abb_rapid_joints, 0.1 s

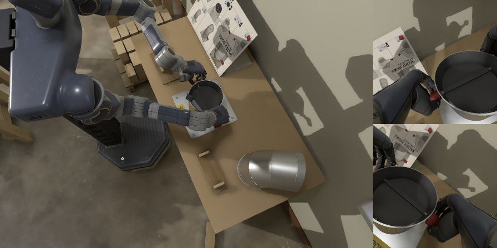R joints -32 27 57 97 6 -89 -45, 505 -209 895, -4 6 -100, 93 36 -2, 30, tips 13 23 124, 21 70 125, 4 68 125, -13 66 121, -27 66 109. L joints 19 45 -88 99 8 -85 93, 462 -24 893, 6 -23 -97, -97 -24 0, 18, tips 11 -31 124, 20 -63 126, 4 -65 125, -12 -57 122, -28 -59 109. Torso joints 632. Base. Camera 337 -552 1967, 3 30 -95, 98 -18 -2
T_ROB_R: MoveAbsJ [-31.7,27.0,56.5,97.0,5.9,-89.3,-44.9], vmax, fine, tool0;
T_ROB_R: g_MoveTo 30.4;
T_ROB_R: Set_thumb [13.5,23.3,124.1];
T_ROB_R: Set_index [20.7,69.6,125.4];
T_ROB_R: Set_middle [3.9,67.8,125.2];
T_ROB_R: Set_ring [-12.6,65.7,121.3];
T_ROB_R: Set_little [-27.4,65.6,109.4];
T_ROB_L: MoveAbsJ [19.4,44.7,-87.9,98.7,8.1,-84.8,92.9], vmax, fine, tool0;
T_ROB_L: g_MoveTo 18.4;
T_ROB_L: Set_thumb [11.1,-30.7,123.7];
T_ROB_L: Set_index [19.9,-62.9,125.6];
T_ROB_L: Set_middle [3.7,-65.3,124.9];
T_ROB_L: Set_ring [-12.4,-57.3,122.0];
T_ROB_L: Set_little [-27.8,-59.2,109.1];
Set_torso [631.8];
Set_base [0.0,0.0,0.0];

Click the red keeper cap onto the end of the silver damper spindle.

T_ROB_R: MoveAbsJ [-32.2,26.9,56.3,97.1,6.2,-89.7,-44.5], vmax, fine, tool0;
T_ROB_R: g_MoveTo 15.9;
T_ROB_R: Set_thumb [18.5,52.3,115.1];
T_ROB_R: Set_index [20.6,51.8,120.4];
T_ROB_R: Set_middle [4.5,57.9,121.3];
T_ROB_R: Set_ring [-12.7,61.1,119.8];
T_ROB_R: Set_little [-27.3,65.5,109.4];
T_ROB_L: MoveAbsJ [18.9,44.6,-87.7,98.5,8.0,-84.3,93.2], vmax, fine, tool0;
T_ROB_L: g_MoveTo 3.7;
T_ROB_L: Set_thumb [18.1,-57.7,113.7];
T_ROB_L: Set_index [20.4,-43.8,118.8];
T_ROB_L: Set_middle [4.5,-54.5,120.4];
T_ROB_L: Set_ring [-12.5,-57.2,122.1];
T_ROB_L: Set_little [-27.7,-59.1,109.1];
Set_base [0.1,0.2,0.0];
